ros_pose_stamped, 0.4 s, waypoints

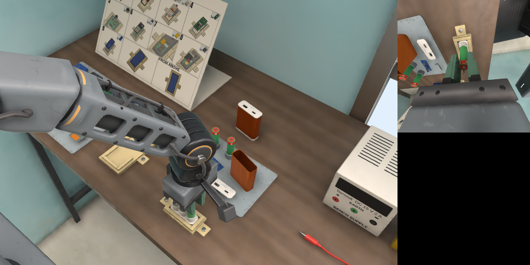R 424 -181 91, 0 0 -100, -100 6 0, 17. Camera 134 -426 732, 52 40 -75, 61 -80 -1
pose: {position: {x: 0.4240, y: -0.1809, z: 0.0913}, orientation: {x: -0.686, y: 0.728, z: 0.002, w: 0.000}}
gripper: {position: 0.0170}

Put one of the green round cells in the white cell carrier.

pose: {position: {x: 0.4241, y: -0.1805, z: 0.0882}, orientation: {x: -0.686, y: 0.728, z: 0.001, w: 0.001}}
gripper: {position: 0.0111}
